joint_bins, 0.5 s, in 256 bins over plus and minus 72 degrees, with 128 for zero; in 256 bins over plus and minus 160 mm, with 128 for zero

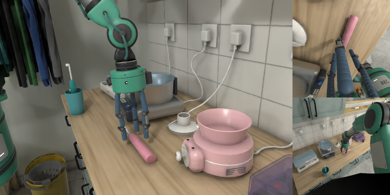R joints -18 3 47 93 -10 35 8, 621 164 42, 8 -8 -99, 30 -95 10, 61. Torso joints 110. Camera 880 -399 388, -33 87 -35, 94 33 -7

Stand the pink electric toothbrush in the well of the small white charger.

128 130 130 127 127 125 129 121 128
